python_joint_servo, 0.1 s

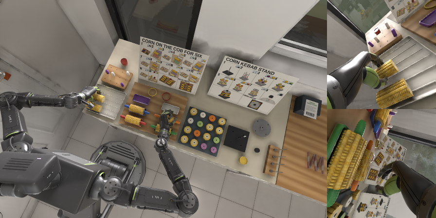R joints 68 84 -96 127 -10 -37 22, 488 -351 118, 74 -49 -46, 55 84 -1, 26, tips 15 27 124, 24 67 125, 6 68 125, -10 40 66, -21 39 60. L joints 72 54 -91 124 36 -71 79, 455 170 54, 2 -3 -100, -100 3 -2, 39, tips 15 -22 124, 24 -76 126, 7 -75 125, -10 -40 60, -21 -40 54. Torso joints 353. Base. Camera 241 -380 1159, 25 9 -96, 33 -94 0
right.servo_j([1.195, 1.458, -1.677, 2.213, -0.171, -0.651, 0.388])
right.gripper.move(0.026)
right.move_thumb(0.015, 0.027, 0.124)
right.move_index(0.024, 0.067, 0.125)
right.move_middle(0.006, 0.068, 0.125)
right.move_ring(-0.010, 0.040, 0.066)
right.move_little(-0.021, 0.039, 0.060)
left.servo_j([1.259, 0.934, -1.588, 2.156, 0.622, -1.234, 1.376])
left.gripper.move(0.039)
left.move_thumb(0.015, -0.022, 0.124)
left.move_index(0.024, -0.076, 0.126)
left.move_middle(0.007, -0.075, 0.125)
left.move_ring(-0.010, -0.040, 0.060)
left.move_little(-0.021, -0.040, 0.054)
torso.move(0.353)
base.move(0.000, 0.000, 0.000)

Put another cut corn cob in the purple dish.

right.servo_j([1.194, 1.457, -1.677, 2.212, -0.172, -0.650, 0.389])
right.move_thumb(0.016, 0.026, 0.124)
left.servo_j([1.347, 0.903, -1.567, 2.175, 0.717, -1.300, 1.372])
left.gripper.move(0.024)
left.move_thumb(0.017, -0.044, 0.118)
left.move_index(0.023, -0.063, 0.124)
left.move_middle(0.006, -0.063, 0.122)
left.move_ring(-0.010, -0.041, 0.058)
left.move_little(-0.021, -0.041, 0.052)
